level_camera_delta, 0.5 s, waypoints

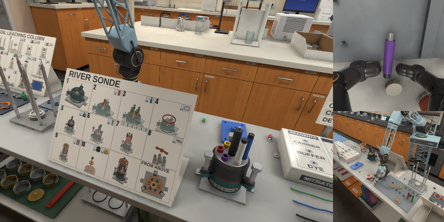R -120 469 725, 2 99 12, 40 -11 91, 24, tips 0 -25 158, 30 125 157, 0 23 160, -30 124 157. Base. Camera 480, 3 51 86, 100 -6 0

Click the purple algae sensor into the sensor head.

R499490500500500500499t500500500i500501500m500501500r500500500 B500500500
